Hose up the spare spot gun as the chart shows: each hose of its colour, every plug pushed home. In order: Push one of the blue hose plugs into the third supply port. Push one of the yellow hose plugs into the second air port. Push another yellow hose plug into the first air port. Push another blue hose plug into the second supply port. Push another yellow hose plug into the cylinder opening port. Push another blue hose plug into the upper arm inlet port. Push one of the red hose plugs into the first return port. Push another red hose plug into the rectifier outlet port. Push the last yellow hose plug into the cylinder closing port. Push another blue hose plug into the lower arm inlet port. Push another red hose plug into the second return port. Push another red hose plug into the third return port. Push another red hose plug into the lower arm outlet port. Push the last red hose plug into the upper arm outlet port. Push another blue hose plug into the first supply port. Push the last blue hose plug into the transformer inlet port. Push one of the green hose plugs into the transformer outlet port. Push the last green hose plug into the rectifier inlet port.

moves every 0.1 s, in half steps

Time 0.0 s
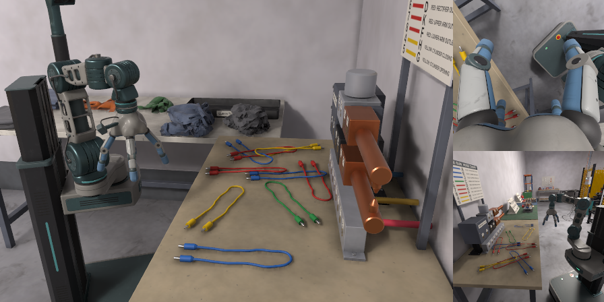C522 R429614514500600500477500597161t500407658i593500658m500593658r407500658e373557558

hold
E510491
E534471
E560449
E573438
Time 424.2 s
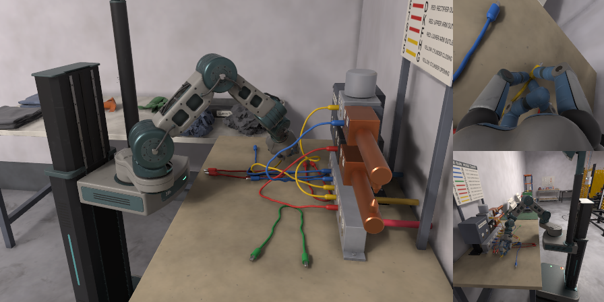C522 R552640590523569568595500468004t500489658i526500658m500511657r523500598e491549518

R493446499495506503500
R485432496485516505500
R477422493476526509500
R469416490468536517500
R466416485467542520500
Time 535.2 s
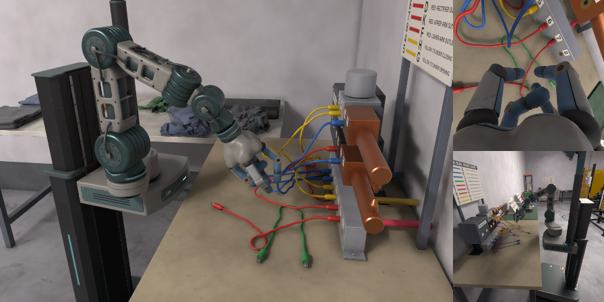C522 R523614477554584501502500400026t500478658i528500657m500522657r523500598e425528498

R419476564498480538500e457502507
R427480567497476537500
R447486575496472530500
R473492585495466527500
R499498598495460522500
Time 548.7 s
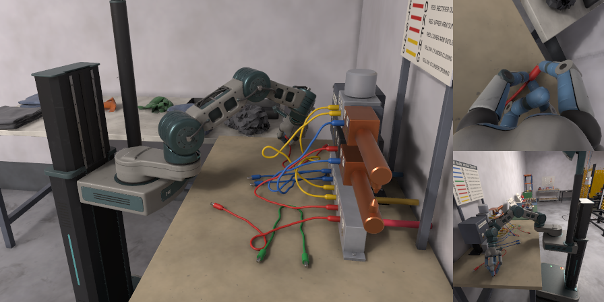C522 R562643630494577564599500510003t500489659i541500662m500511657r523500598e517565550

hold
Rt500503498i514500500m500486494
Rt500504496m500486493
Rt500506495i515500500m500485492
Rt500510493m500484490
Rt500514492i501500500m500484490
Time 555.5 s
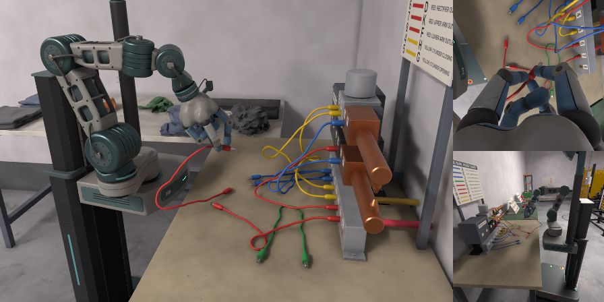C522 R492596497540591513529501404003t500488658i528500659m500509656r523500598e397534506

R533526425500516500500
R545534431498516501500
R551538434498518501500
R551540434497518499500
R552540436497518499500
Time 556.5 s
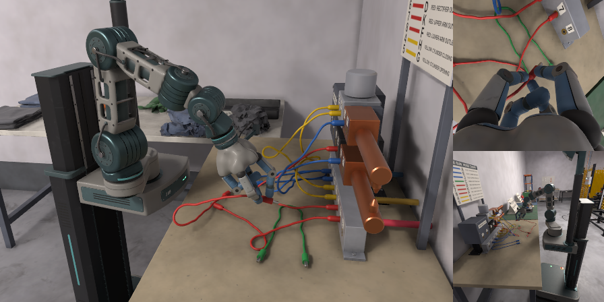C522 R518617462545589501499501400002t500488658i528500659m500509656r523500598e430528493

R577548486497518470500
R584552505496520462500
R583550517495518460500
R578548517494514463500
R569544512494508474500e569522481
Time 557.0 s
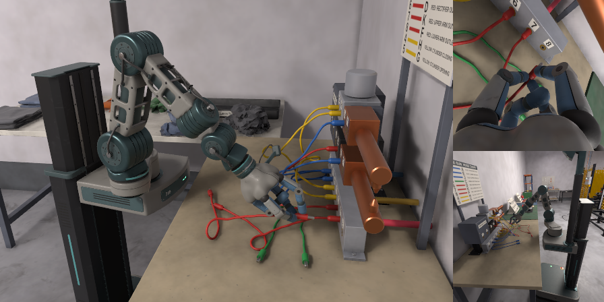C522 R539630462569572490484501401002t500488658i529500659m500509656r523500598e446531488

R561540507495504485500
R551532501
R546528499
R532520498
R520512500
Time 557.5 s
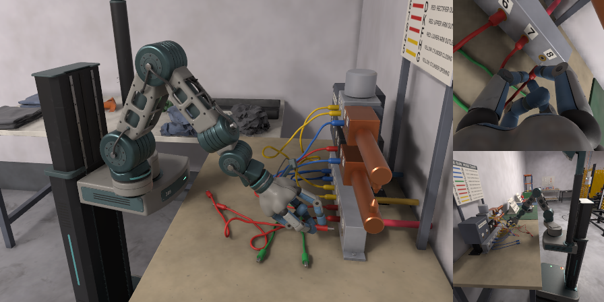C522 R551637461572569488483500401002t500488658i529500659m500509656r523500598e460537484

R509504500
hold
R501500502
hold
hold
hold
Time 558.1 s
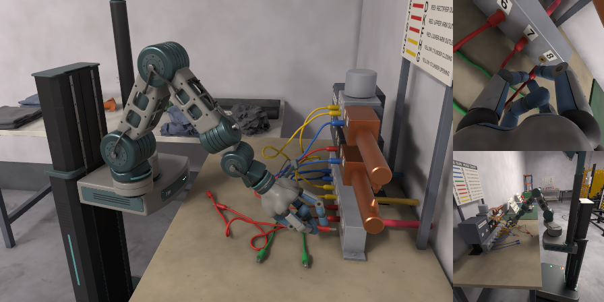C522 R552638461572568488483500401002t500488658i529500659m500509656r523500598e462537484

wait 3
R498498501
hold
R500500500
hold
Rt500503499i496500499m500494497
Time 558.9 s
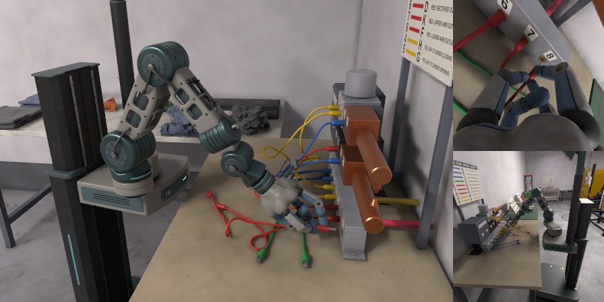C522 R552638461572568488483500401002t500488658i529500659m500509656r523500598e462537484

Rt500505498m500489494
Rt500508497m500484490
Rt500511495i497500499
Rt500513494i496500498
Rt500515492i494500497
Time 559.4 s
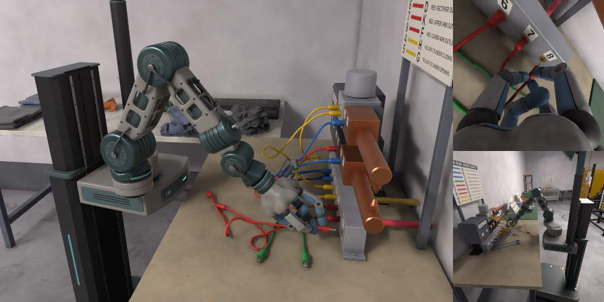C522 R552638461572568488483500401002t500488659i525500658m500509656r523500598e462537484

Rt500516491i494500497
hold
hold
hold
hold
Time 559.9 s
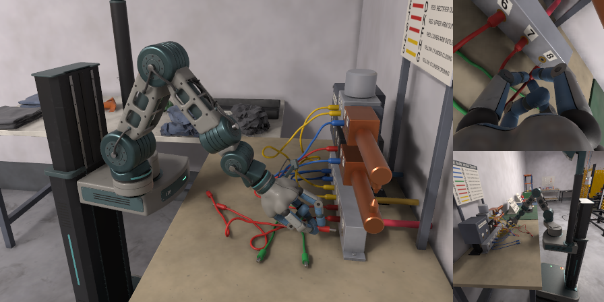C522 R552638461572568488483500401002t500489658i522500656m500510656r523500598e462537484

R504496500501496506500
R510492498503492512500
R514490496502488514500
R512490497502490514500
R506492499501494511500
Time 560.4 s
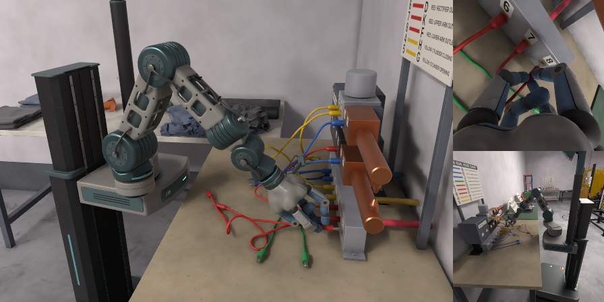C522 R554636461565576494491500400002t500489658i522500656m500510656r523500598e462537483

hold
hold
hold
hold
R503506496
R506510495
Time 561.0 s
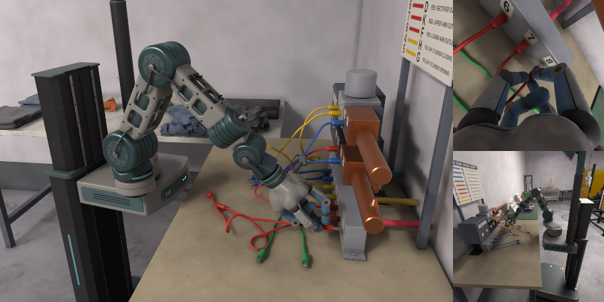C522 R554636461564576494491500400002t500489658i522500656m500510656r523500598e463537483

R508512494
R508510494
R505508496
R505504497
R506500499t500502498i503500502m500491495
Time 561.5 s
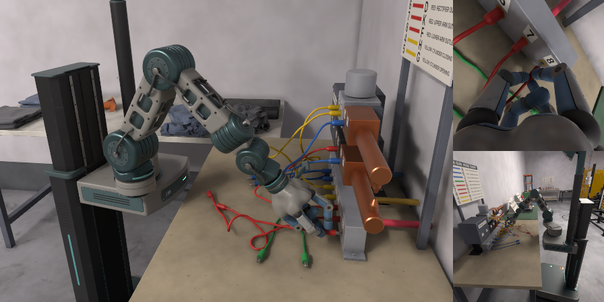C522 R555639459564576494491500400002t500489658i522500656m500510656r523500598e465539482

R508498498t500504497i505500503m500486492
R508498498t500506496m500484490
Rt500509496i505500503m500484490
Rt500512495i503500502m500484490
Rt500515494i500500501
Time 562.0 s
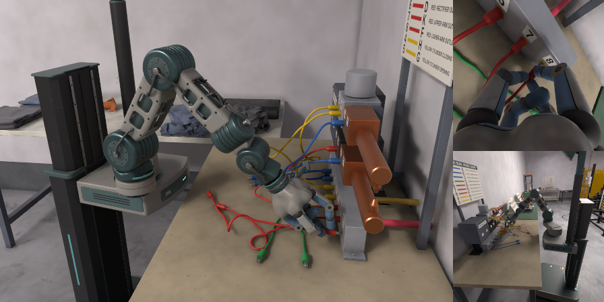C522 R556638459564577494491500400002t500488658i528500660m500509656r523500598e466539481

hold
Rt500505498i498500497m500490494
Rt500506497i501500498m500485492
Rt500507496i503500498m500484491
Rt500509494i500500498m500484490
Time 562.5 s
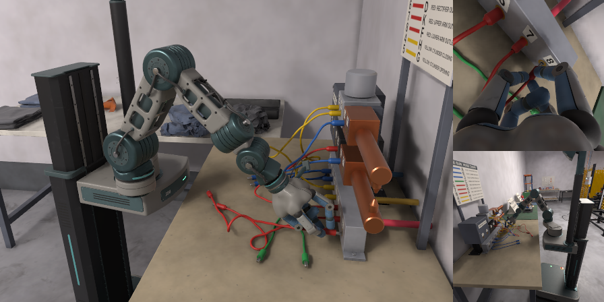C522 R555638459564577494491500400003t500488659i528500658m500509656r523500598e466539482

Rt500511493i499500499m500484490
Rt500513492m500484490
hold
hold
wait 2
R503498501
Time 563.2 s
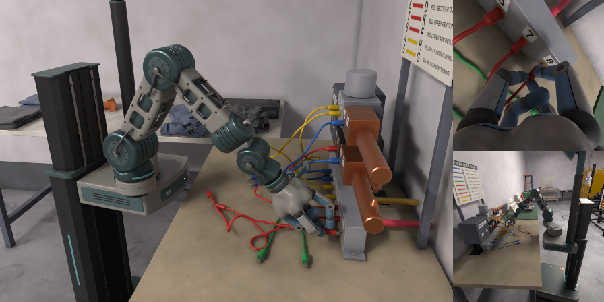C522 R556638459564577494491500400002t500488658i527500657m500509656r523500598e466539482

R496498502
R492500502
R490500502
R492500502
R496500500
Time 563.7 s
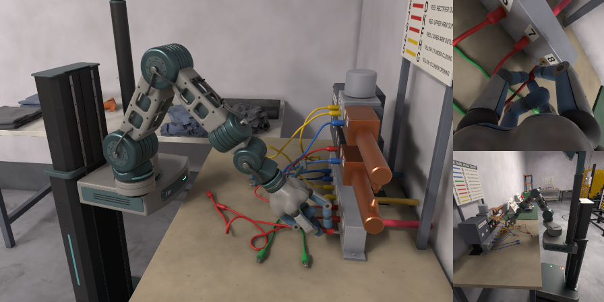C522 R554638460564576494491500400002t500488658i527500657m500509656r523500598e464538482

hold
hold
hold
R501496502
R500492504
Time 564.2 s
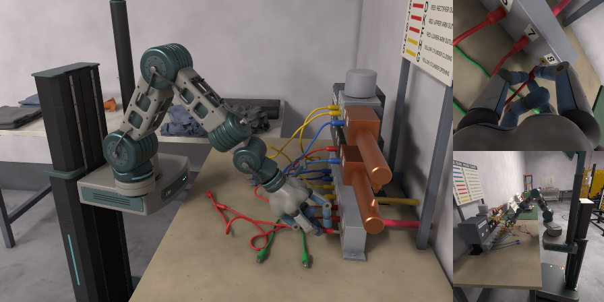C522 R554638460564576494491500400002t500488658i527500657m500509656r523500598e464538482

R501488506500498500500
R502488504
hold
R501498502
hold
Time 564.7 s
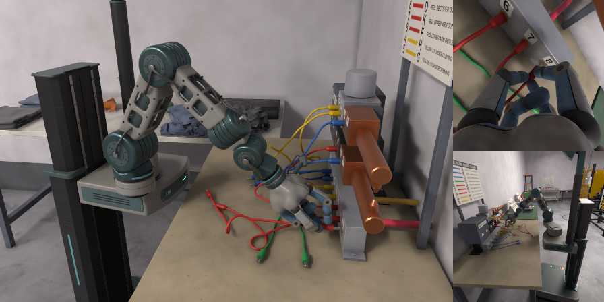C522 R554636461564576495492500400002t500488658i527500657m500509656r523500598e463537483

hold
hold
R501506497
R504512494
R506514493
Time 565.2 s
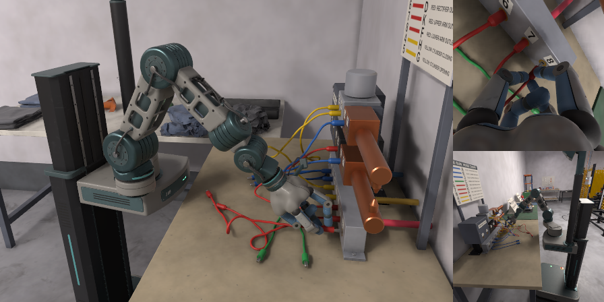C522 R555638460564576495492500400002t500488658i527500657m500509656r523500598e464538482

R506510493
R506506495
R505504497
R506502499
R506498499
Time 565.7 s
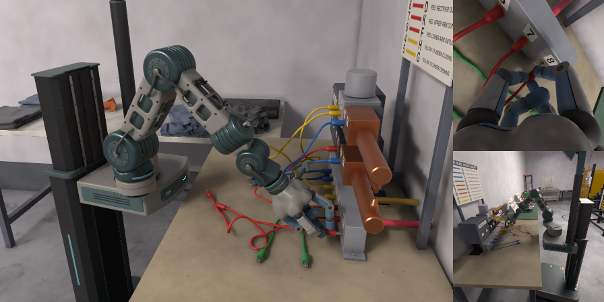C522 R555639459564577495492500400002t500488658i527500657m500509656r523500598e466539481

hold
R506498499
hold
hold
R503498501
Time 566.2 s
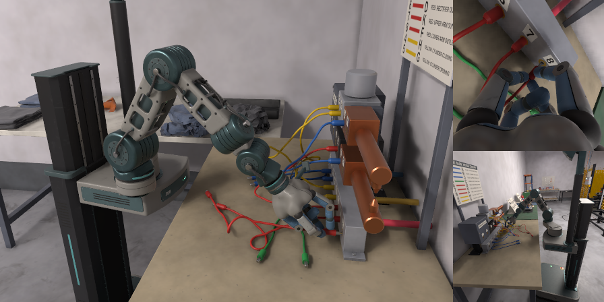C522 R556639459564577495492500400002t500488658i527500657m500509656r523500598e466539481

R496500502
R492500502
R489500501
R492500502
R496500500
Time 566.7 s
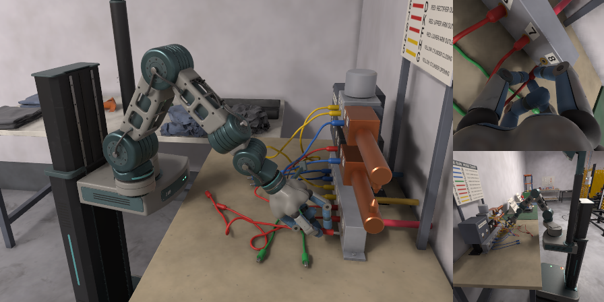C522 R554639459564576495492500400002t500488658i527500657m500509656r523500598e464538481

hold
hold
R500500500
R501496502
R500492504499500503500
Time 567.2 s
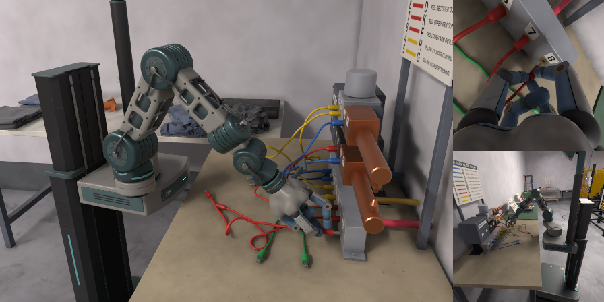C522 R554638459564576495492500400002t500488658i527500657m500509656r523500598e464538481

R502488508500500504500
R504486509501500506500
R503488505
hold
R500498500
hold
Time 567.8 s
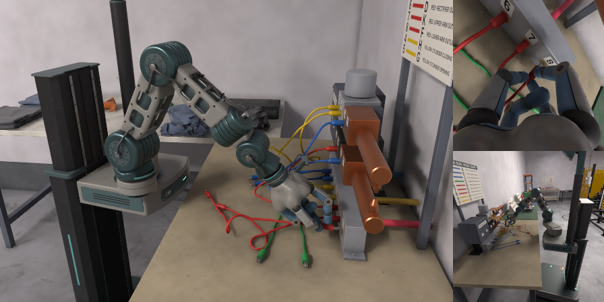C522 R554636461562579495492500400002t500488658i527500657m500509656r523500598e464537483

hold
hold
R501502497
R504506494
R506508493
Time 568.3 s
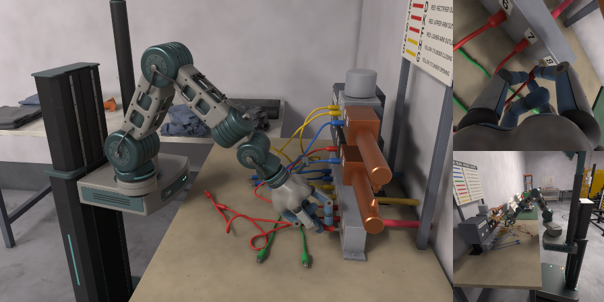C522 R555637460562579495492500400002t500488658i527500657m500509656r523500598e464537483

R506510495
R507508497
R505504497
R505500497
R504498500
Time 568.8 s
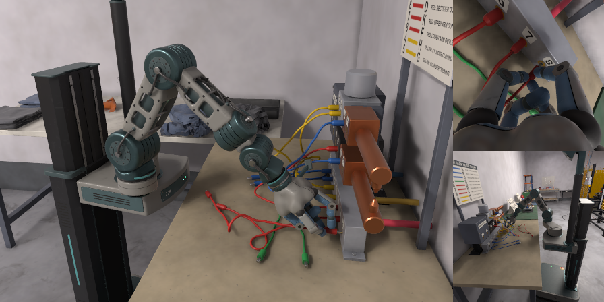C522 R556638459562579495492500400002t500488658i527500657m500509656r523500598e466538482

hold
hold
R502500499
hold
hold
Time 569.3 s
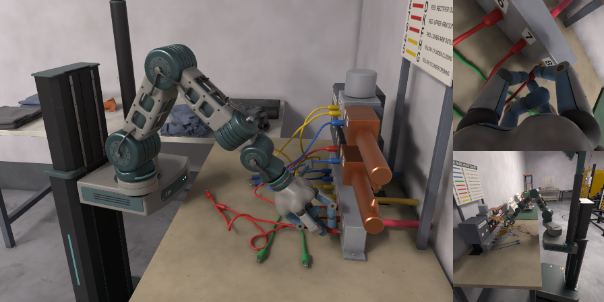C522 R556638459562579495492500400002t500488658i527500657m500509656r523500598e466538482

hold
R504502498498500496500
R506504499498500492500
R513504499
R521504497500500496500
R529502495
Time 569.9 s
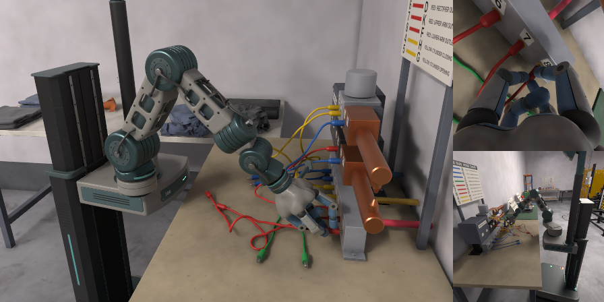C522 R558638459565576494492500400002t500488658i527500657m500509656r523500598e467539481

R530500497
R531496496t500505500i499500501m500491496
R530500497t500507500i498500502m500487494
R524498500t500510499i497500502m500487493
Rt500513496m500485492
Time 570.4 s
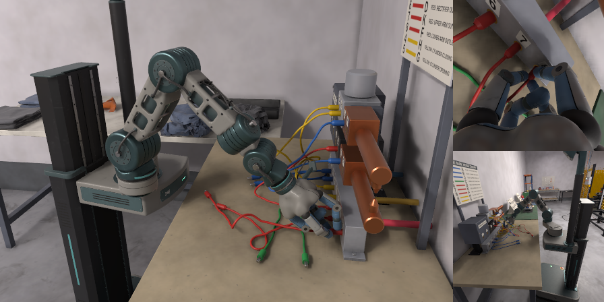C522 R560638458564576495491500400003t500487661i526500658m500509656r523500598e469540481

R526500499t500516492m500484490
Rt500518489i498500500
hold
hold
R522500501t500505495i500500498m500491495
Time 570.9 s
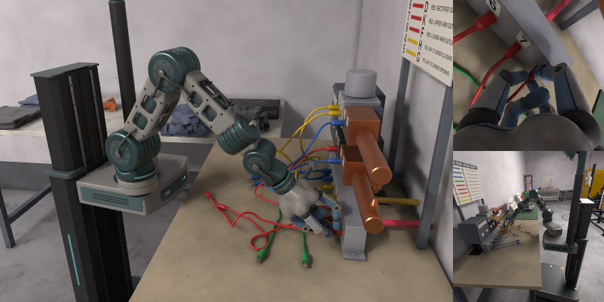C522 R560638458565576495492500400003t500487660i526500658m500509656r523500598e469540481

R518500500t500507493i501500497m500486492
R510500502t500508493i502500498m500485492
R500498504t500514490i501500498m500486491
R494496507t500519490i499500500m500486492
R490498507t500522489i498500501
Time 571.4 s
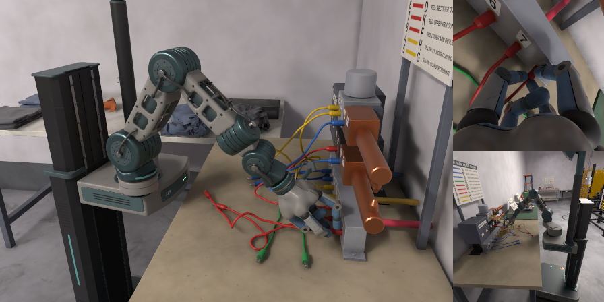C522 R560639458565576494492500400002t500486657i528500656m500507654r523500598e468540481

R491498504
R492498502
Rt500503500i498500501m500492496
Rt500505500m500488494
Rt500506499i497500501m500486492
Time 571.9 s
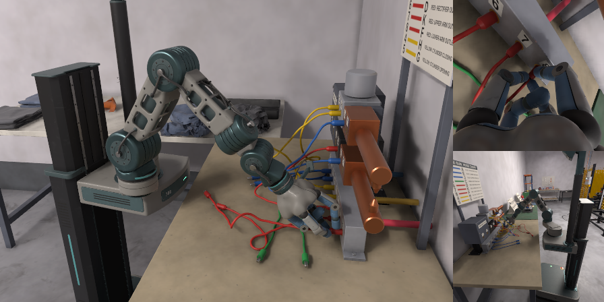C522 R559638459566575494492500400002t500488659i527500658m500509656r523500598e468539481

Rt500509496i496500500m500484490
Rt500491499i500500499m500508500
Rt500489499i502500498
Rt500489498i506500498
Rt500489500i505500498m500508500
